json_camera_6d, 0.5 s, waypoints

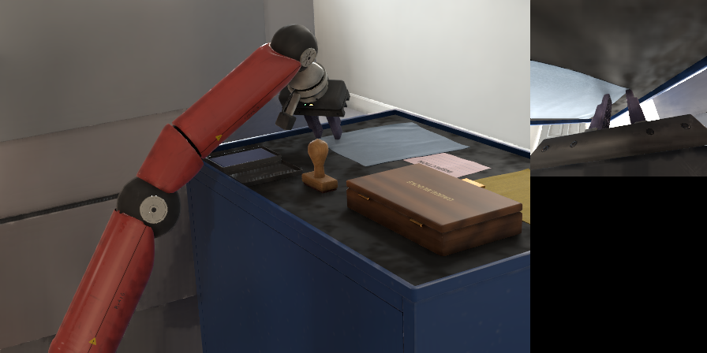R 114 -83 1607, 30 57 77, -91 -7 41, 26. Camera 1412, -7 -95 -32
{"arm": {"position": [0.114, -0.083, 1.607], "rotation": [-0.283, 0.821, -0.495, -0.912, -0.070, 0.405], "gripper": 0.026}}

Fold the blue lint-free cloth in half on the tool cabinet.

{"arm": {"position": [0.116, -0.080, 1.608], "rotation": [-0.286, 0.816, -0.502, -0.911, -0.070, 0.406], "gripper": 0.019}}
